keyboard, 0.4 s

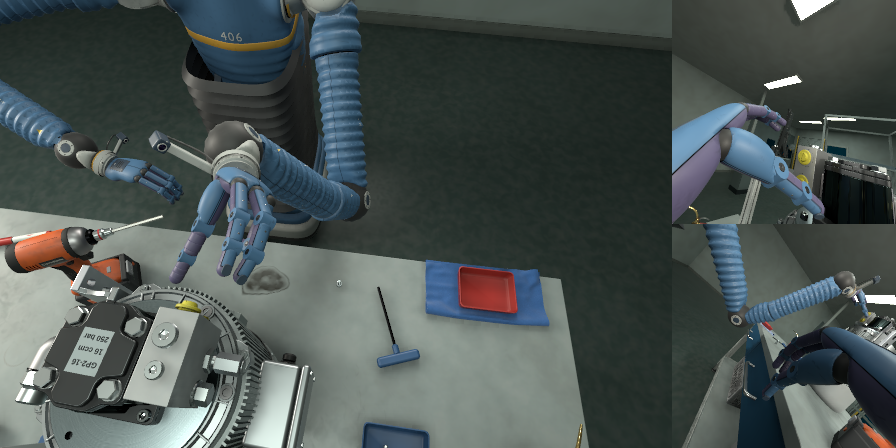R -418 795 505, 58 79 -21, 74 -61 -27, 30, tips 15 19 144, 23 64 142, 6 64 142, -10 65 137. L -138 362 134, -21 4 -98, -69 70 18, 116, tips 15 27 138, 23 -111 142, 6 -111 143, -9 -31 71. Camera 837, 1 88 47, 100 -1 0

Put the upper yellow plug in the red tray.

R> x1 L> a1 s1 k1 l5 thumb 0 -2 1
